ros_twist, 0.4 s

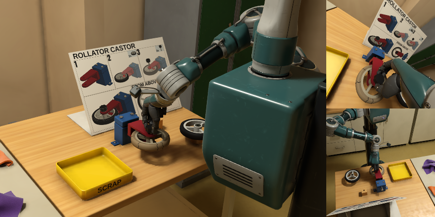R 476 -185 932, -1 0 -100, 87 -48 -1, 24, tips 14 29 123, 25 68 125, 6 67 124, -10 40 60, -21 40 54. Base. Camera -225 675 1538, 55 -71 -44, -78 -63 5

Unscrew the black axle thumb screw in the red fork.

twist: {linear: {x: -0.001, y: 0.000, z: -0.002}, angular: {x: 0.01, y: 0.01, z: 1.86}}
gripper: {position: 0.009}
thumb: {thumb_x: -0.004, thumb_y: -0.026, thumb_z: 0.018}
index: {index_x: 0.000, index_y: 0.015, index_z: 0.006}
middle: {middle_x: 0.001, middle_y: 0.012, middle_z: 0.008}
ring: {ring_x: 0.000, ring_y: 0.004, ring_z: -0.007}
little: {little_x: -0.001, little_y: 0.004, little_z: -0.006}
cmd_vel: {linear: {x: 0.000, y: 0.000}, angular: {z: 0.000}}
